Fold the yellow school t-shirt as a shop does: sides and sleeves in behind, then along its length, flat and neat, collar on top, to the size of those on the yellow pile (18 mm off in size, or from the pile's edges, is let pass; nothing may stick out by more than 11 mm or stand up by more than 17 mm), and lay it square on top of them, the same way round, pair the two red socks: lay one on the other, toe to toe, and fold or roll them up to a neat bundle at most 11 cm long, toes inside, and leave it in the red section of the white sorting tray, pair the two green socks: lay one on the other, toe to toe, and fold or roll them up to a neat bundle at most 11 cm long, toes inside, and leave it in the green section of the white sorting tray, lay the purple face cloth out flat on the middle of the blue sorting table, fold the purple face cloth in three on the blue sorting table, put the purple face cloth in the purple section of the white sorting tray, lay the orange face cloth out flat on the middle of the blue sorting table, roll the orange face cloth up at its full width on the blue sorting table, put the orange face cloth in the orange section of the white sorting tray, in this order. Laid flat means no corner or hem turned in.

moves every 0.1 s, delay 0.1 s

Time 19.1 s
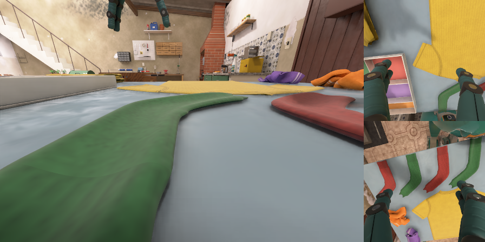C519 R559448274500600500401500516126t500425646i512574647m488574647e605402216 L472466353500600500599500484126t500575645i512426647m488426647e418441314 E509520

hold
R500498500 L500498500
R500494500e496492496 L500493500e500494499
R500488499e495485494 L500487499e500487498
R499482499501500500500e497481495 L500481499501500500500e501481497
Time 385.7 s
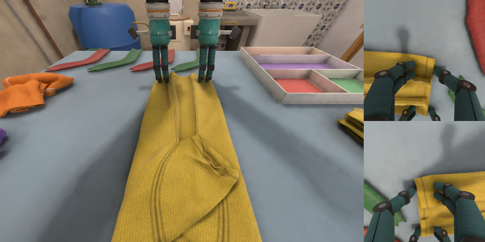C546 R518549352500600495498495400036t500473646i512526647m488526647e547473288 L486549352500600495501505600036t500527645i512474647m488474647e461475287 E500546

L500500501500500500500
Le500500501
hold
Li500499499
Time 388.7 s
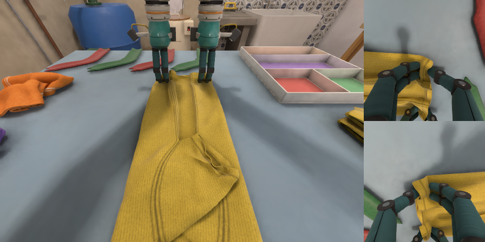C546 R517550350500600495498495400014t500485643i512516644m488516644e552471290 L486550350500600495501505600013t500514643i512484645m488484645e454470289 E500546

R501502497t500503500i500497500m500497500 L500503497t500496499i500504499m500504499
R500503497t500503500i500497500m500497500 L500503497t500496499i500504499
R500503497t500503499i500497500m500497500 L500503497t500496499m500503500
R501503497t500504499m500497500 L499503497i500503500
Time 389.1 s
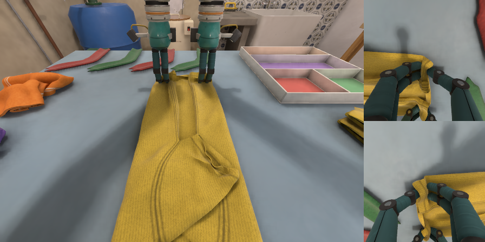C546 R517550348500600496498496400007t500488643i512512644m488512644e555470290 L486550349500600495501505600008t500512643i512487644m488488644e451469290 E500546

R500503497i500498500 L499503497t500496499m500503500
R500503497t500504499 L500503496i500503500
Ri500499500m500499500 Lt500495499
Ri500499501m500499501 L500503498m500502500
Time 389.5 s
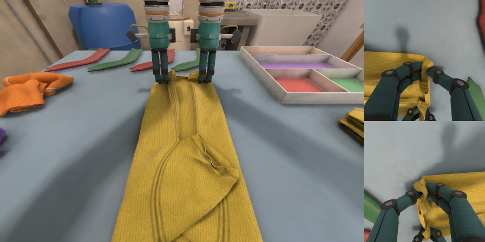C546 R517550347500600496499496400003t500489643i512509643m488510643e556470290 L486550348500600495501505600007t500513643i512489644m488489644e449468290 E500546

Rt500504499 Li500503500
Lt500494498m500503499
R501503499t500505499i500498500m500499500
Rm500498500 L500503499
Li500503499
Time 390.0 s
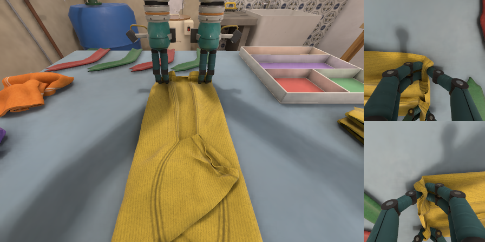C546 R517550347500600496498496400002t500489644i512509644m488509644e556470290 L486550348500600495501505600006t500512644i512489645m488489645e449468290 E500546

Rt500505498i500498500
R501502499t500506498m500498500
hold
Ri500497500
R500503500m500497500
hold
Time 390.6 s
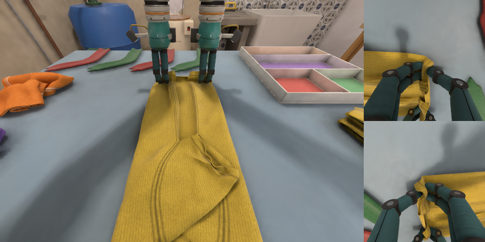C546 R517550347500600496498496400002t500490644i512508645m488509644e556470290 L486550348500600495501505600006t500512644i512489645m488489645e449467290 E500546

Rt500506498
Ri500496499m500497499
R501501499t500507497 L500500499
R501496498m500496499 L500495499500500500500
R501489497 L500487498
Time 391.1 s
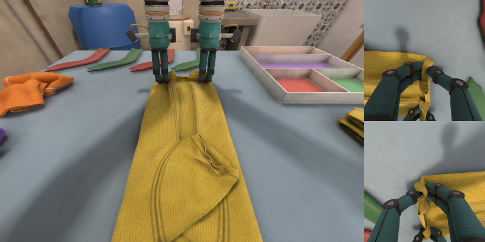C546 R518549347500600496498496400001t500490644i512508645m488508645e557469290 L486549347500600495501505600006t500512644i512489645m488489645e448466290 E500546

R500481497 L500479497501500500500t500494498m500504499
R500476496 L500475495
R499476493 L501476493i500504499
R500476492500500500500 L502477492500500500500
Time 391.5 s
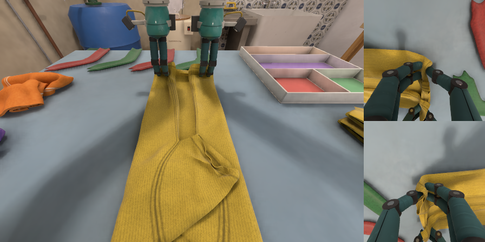C546 R518541345500600496498496400001t500490644i512508645m488508645e562462290 L486540346500600496501504600005t500511644i512489645m488489645e443458291 E500546

R501477492501499500500 L502478491501500500500
R500478491 L501479490501500500500t500494498
R499480489501500500500 L500479489501500500500
R499481487 L499480488501500500500
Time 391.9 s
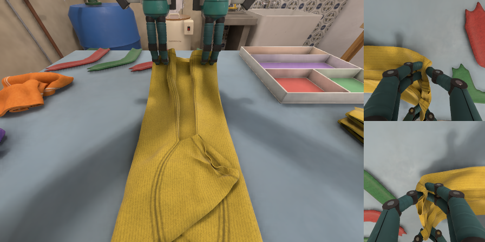C546 R517531342500600498499498400001t500491644i512508645m488508645e568454290 L486530342499600498501502600004t500511644i512489645m488489645e438448290 E500546

R500482486501500500500 L499481487501500500500i500505499m500505499
R499482486 L499481485
R499482485 L500482483
R500483484 L500484483t500493497
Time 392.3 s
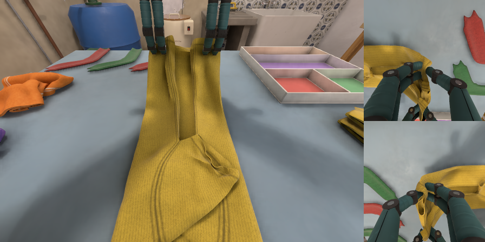C546 R517523336500600499499499400000t500491644i512508645m488508645e573447288 L486522336499600500501500600004t500511644i512490646m488490646e432440288 E500546

R501487484 L499487484i500505498m500505498
R501491487 L499490487
R501493490 L500493490
R500496493 L500496494
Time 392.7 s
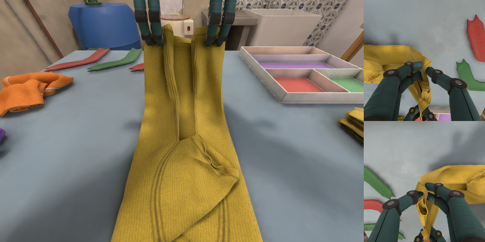C546 R517517330500600499499499400000t500491644i512508645m488508645e576443287 L486516330500600500501500600004t500511644i512490646m488490646e429435287 E500546

hold
hold
L500501500
hold
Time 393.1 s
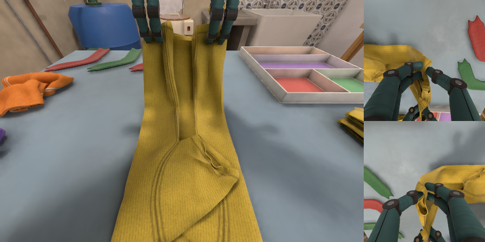C546 R517516328500600499499499400000t500491644i512508645m488508645e577443287 L486516329500600499501501600004t500511644i512490645m488490646e429435286 E500546

hold
B498500500
B489500500
B476500500
B463500500
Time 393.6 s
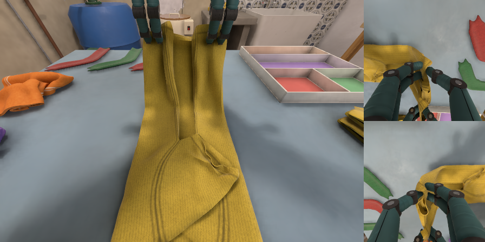C546 R517517328500600499499499400000t500491644i512508645m488508645e577443286 L486516329500600499501501600004t500511644i512490645m488490646e429435285 E500546

B453500500
L500498497501500500500 B445500500
B439500500
B437500499
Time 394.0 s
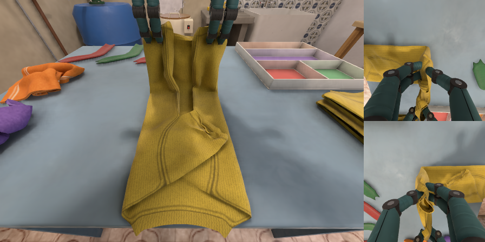C546 R517517328500600499499499400000t500491644i512508645m488508645e577443283 L486516328499600499501501600004t500511644i512490645m488490646e429435283 E500546

B437500499
B440500500
B446500500
B455501500
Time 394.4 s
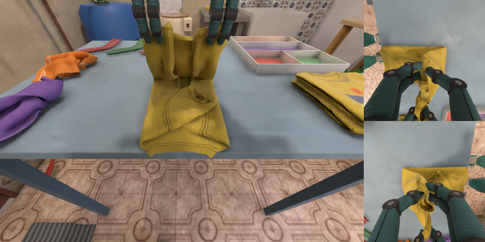C546 R517516328500600499499499400000t500491644i512508645m488508645e577443284 L486515329499600500501500600004t500511644i512490645m488490646e429435284 E500546

B467501500
B479500500
B491500500
hold
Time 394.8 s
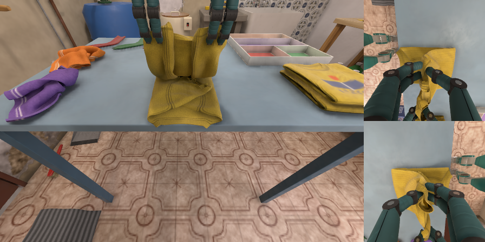C545 R517516328501600499499499400000t500491644i512508645m488508645e577443287 L486515329500600500501500600004t500511644i512490645m488490646e429435287 E500546

hold
hold
hold
hold
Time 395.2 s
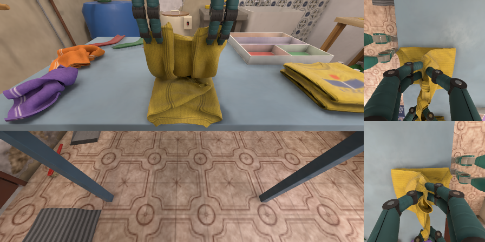C546 R517517328501600499499499400000t500491644i512508645m488508645e577443286 L486516329499600499501501600004t500511644i512490645m488490646e429435286 E500546

hold
hold
R500502498501500500500 L500503497501500500500
R500505495503500500500 L500505494503500500500
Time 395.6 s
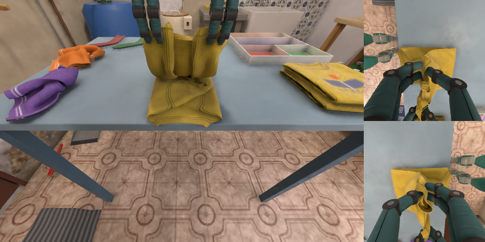C546 R517517328500600499499499400000t500491644i512508645m488508645e577443286 L486516328500600500501500600004t500511644i512490645m488490646e428435286 E500546

R500508491505500500500 L499509491505500500500
R499510489506500500500 L499512490506500500500
R499511488507500500500 L498513489506500499500
R499512488507500501500 L498513489507500499500
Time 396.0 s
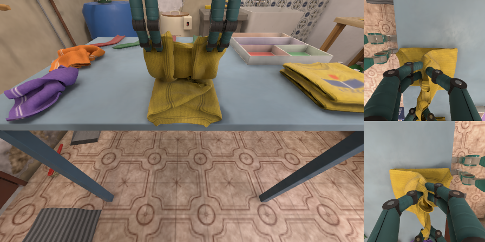C546 R517520325501600507499507400000t500491644i512508645m488508645e580442286 L485520325500600507501493600004t500511644i512490645m488490645e425433285 E500546

R499514488507500501500 L499514489507500500500
R500514489507500500500 L500515489506500500500
R500515489507500500500 L501516491507500500500
R500516489507500500500 L500516492508500500500
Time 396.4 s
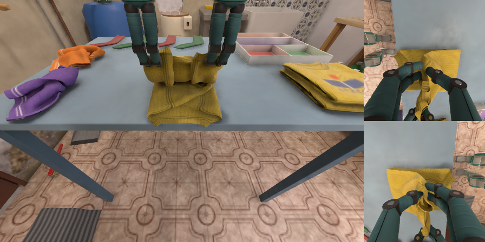C546 R517526320500598518499518402000t500491644i512508645m488508645e583443285 L485526320500599517501483599004t500511644i512490645m488490645e425433285 E500546

R500516489507500500500 L500515492508500500500
R500516491507500500500 L500514491507500500500
R500517493507500500500 L500515491507500500500
R500517493507500500500 L501516492507500500500
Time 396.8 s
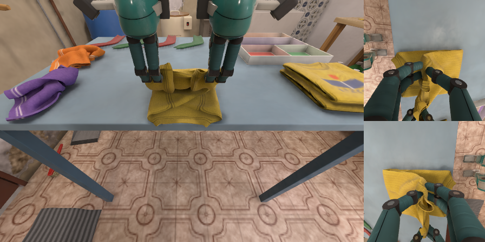C546 R517533316500596528499528404000t500491644i512508645m488508645e583446285 L485533317500596528501472596004t500511644i512490645m488490645e426433285 E500546

R500516493507500500500 L500517493507500500500e509506503
R500516494507500500500 L500517494507500500500
R500514495507500500500 L500516494507500500500
R501513496506500500500e496508503 L500514495506500500500
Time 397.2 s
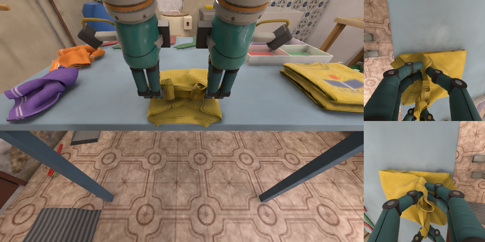C546 R517540314500593538499538407000t500491644i512508645m488508645e582451286 L485540314500592538501462592004t500511644i512490645m488490645e429437287 E500546

R501509498504500500500 L500510498504500500500
R500506500503500500500t500506498 L500508500503500500500
R500503500
hold
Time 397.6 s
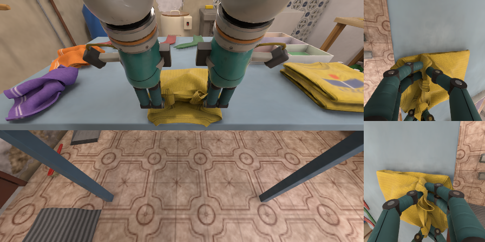C546 R517543313500590543499543410000t500491644i512508645m488508645e581452287 L485544314500590544501456590004t500511644i512490645m488490645e430440288 E500546

Ri500495499m500496499
hold
Rt500507497
Ri500495498
Rm500496498
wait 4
R499503497498500500500 L501502496498500500500
R499505494496500500500 L501504493496500500500
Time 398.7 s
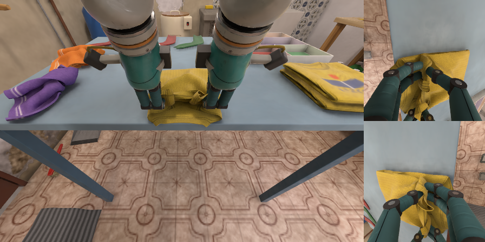C546 R517544313500591542499542409000t500491644i512508646m488507645e581452287 L485544313500590543501457590004t500511644i512490645m488490645e430440288 E500546

R499504494495500500500 L501503493495500500500
R500501495495500500500m500496499 L500501494494500500500e501496499
R501500495493500500500t500504499i500498499m500499500 L500500495493500500500t500496498i500502499m500503499e501494498
R501499495491500500500t500498500i500503500m500503501 L500499495491500500500t500503500i500497500m500497500
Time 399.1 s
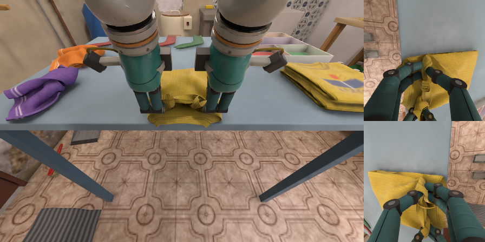C546 R517545310500594535499535406000t500491644i512508646m488508645e581452287 L486545310500594535501465594004t500511644i512490645m488490645e430439288 E500546

R500498495489500500500t500488501i500513501m500513501 L500498494489500500500t500511501i500490501m500490501
R500499493489500500500t500493501i500506501m500506501 L499499492489500500500t500507501i500494501m500493501
R500500491490500500500t500487501i500512501m500512501 L499499490490500500500t500511501i500490501m500490501
R500501488490500500500t500492500 L500500488490500500500t500506501
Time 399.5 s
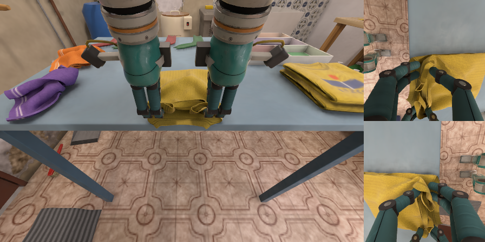C546 R517545306500598520499520402018t500482645i512517647m488517647e582452286 L485545306500598520501480598021t500520645i512482646m488481647e429439287 E500546

R500501486492500500500t500494500i500506500m500506500 L500500486492500500500i500495500
R500500485495500500500 L500501484495500500500t500501500m500498500
R500500484e500497500 L500501483
R500499483e499496500 L500501484
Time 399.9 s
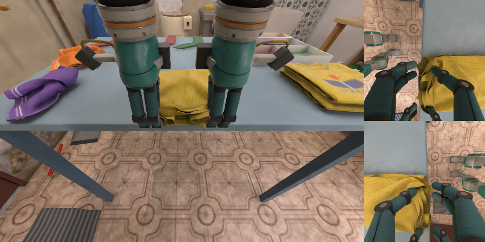C546 R517545300500599512499512401030t500476645i512523647m488523647e582452286 L485545300500599512501488599030t500524646i512477646m488477647e428439287 E500546

R500498484e500497500 L499499485
R500496486e501496499 L499496486e501493498
R500492490 L500490490e501489497
R500486495 L501484495
